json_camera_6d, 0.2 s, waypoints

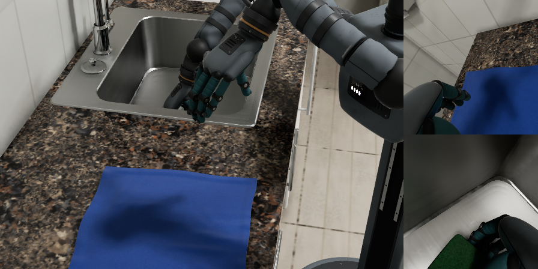R -37 -9 1708, 34 81 48, -93 37 4, 58, tips 15 7 125, 21 81 126, 4 79 126, -13 76 123, -28 77 111. L 34 -62 1164, 1 80 61, 84 -34 43, 96, tips 15 12 123, 21 -106 124, 4 -106 125, -13 -107 122, -28 -104 102. Camera 1794, -1 -80 -61
{"right": {"position": [-0.037, -0.009, 1.708], "rotation": [0.142, 0.456, -0.879, -0.929, 0.367, 0.040], "gripper": 0.058, "thumb": [0.015, 0.007, 0.125], "index": [0.021, 0.081, 0.126], "middle": [0.004, 0.079, 0.126], "ring": [-0.013, 0.076, 0.123], "little": [-0.028, 0.077, 0.111]}, "left": {"position": [0.034, -0.062, 1.164], "rotation": [-0.548, -0.504, 0.668, 0.837, -0.338, 0.432], "gripper": 0.096, "thumb": [0.015, 0.012, 0.123], "index": [0.021, -0.106, 0.124], "middle": [0.004, -0.106, 0.125], "ring": [-0.013, -0.107, 0.122], "little": [-0.028, -0.104, 0.102]}}

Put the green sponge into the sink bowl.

{"right": {"position": [-0.037, -0.009, 1.708], "rotation": [0.145, 0.449, -0.882, -0.929, 0.368, 0.035], "gripper": 0.082, "thumb": [0.015, -0.001, 0.124], "index": [0.021, 0.095, 0.125], "middle": [0.004, 0.098, 0.125], "ring": [-0.012, 0.097, 0.121], "little": [-0.028, 0.095, 0.107]}, "left": {"position": [0.034, -0.062, 1.164], "rotation": [-0.548, -0.504, 0.667, 0.836, -0.337, 0.432], "gripper": 0.096, "thumb": [0.015, 0.012, 0.123], "index": [0.021, -0.106, 0.124], "middle": [0.004, -0.106, 0.125], "ring": [-0.013, -0.107, 0.122], "little": [-0.028, -0.104, 0.102]}}
